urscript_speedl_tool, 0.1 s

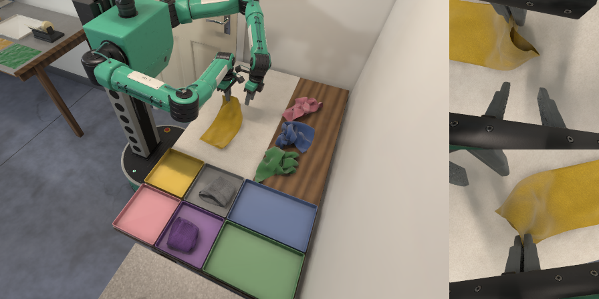R 20 891 1022, 9 99 -5, -53 0 -85, 2. L 123 881 997, -16 99 -4, 51 11 85, 42. Base. Camera 1013, 0 79 61, 100 0 0

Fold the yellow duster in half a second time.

speedl(in_tool([0.000, 0.000, 0.000, 0.00, 0.00, 0.00]), a=5) # right
rq_move(255) # right
speedl(in_tool([0.003, 0.037, -0.023, 0.19, 0.16, -0.01]), a=5) # left
rq_move(157) # left
set_base([0.000, 0.000, 0.00])
